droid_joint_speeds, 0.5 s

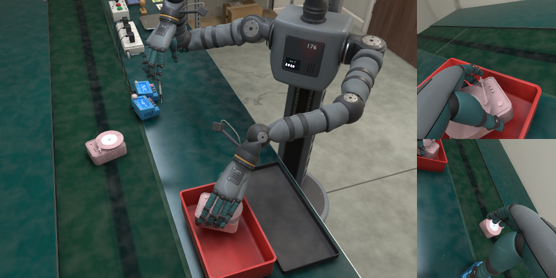R joints 26 68 30 119 78 -115 18, 343 -373 239, 0 0 -100, 100 0 0, 96, tips 15 -12 123, 21 106 124, 4 106 125, -13 107 122, -28 104 102. L joints 83 4 -90 53 -127 48 -104, 648 -62 71, 14 -34 -93, -99 -12 -11, 87, tips 17 -8 128, 21 -116 118, 0 -102 127, -19 -99 122, -30 -114 95. Torso joints 611. Camera 1229 219 867, -67 -34 -66, -45 89 0

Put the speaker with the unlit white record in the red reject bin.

[0.00, 0.00, 0.00, 0.00, 0.00, 0.00, 0.00, 0.00, 0.000, 0.000, 0.000, 0.000, 0.000, 0.000, 0.000, 0.000, 0.000, 0.000, 0.000, 0.000, 0.000, 0.000, 0.000, -0.06, -0.02, -0.03, -0.04, -0.04, -0.06, 0.02, 0.25, 0.000, 0.000, 0.000, 0.000, 0.000, 0.000, 0.000, 0.000, 0.000, 0.000, 0.000, 0.000, 0.000, 0.000, 0.000, 0.000]
